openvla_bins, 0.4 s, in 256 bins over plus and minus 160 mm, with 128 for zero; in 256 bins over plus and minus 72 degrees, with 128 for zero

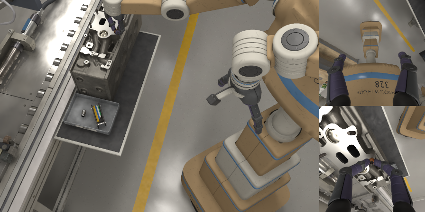R -171 -299 1289, -8 45 89, 66 69 -29, 7, tips 0 -12 146, 0 11 145. L 194 -2 797, 14 38 91, -50 -77 39, 126, tips 0 75 146, 0 -74 147. Camera 2117, 2 -47 -88

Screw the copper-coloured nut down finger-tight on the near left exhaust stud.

128 128 128 128 128 128 44 128 112 131 128 147 133 128 128 128 128 128 128 255 128 128 128 128 128 128
